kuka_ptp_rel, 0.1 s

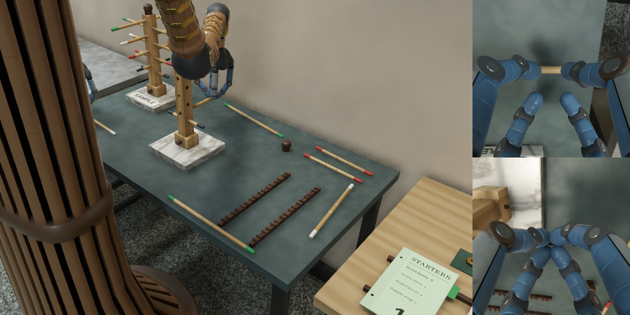R joints -11 21 -15 74 10 -100 80, 616 -7 941, -12 2 -99, 59 -80 -9, 9, tips 0 -15 176, 14 -3 176, -2 13 176, -14 2 177. L joints -80 -33 79 77 34 -73 -65, 461 560 817, 0 0 -100, -55 84 0, 40, tips 0 30 179, 30 0 179, 0 -30 179, -30 0 179. Torso joints 657. Camera -573 -857 1657, 70 44 -56, 53 -84 1

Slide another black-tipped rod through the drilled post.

R: PTP_REL {A1 -0.06, A2 -0.23, A3 -0.02, A4 0.25, A5 -0.04, A6 -0.03, A7 0.10}
R: GRIP(0.0)
